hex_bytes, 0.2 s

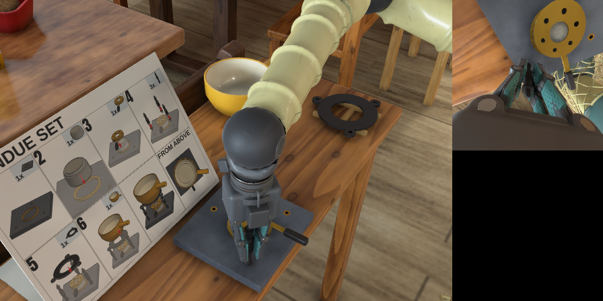R 37 689 543, 0 100 0, 97 0 24, 14. Camera 770, 0 66 75, 100 0 0

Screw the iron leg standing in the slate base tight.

8017FA801802800D16FFF
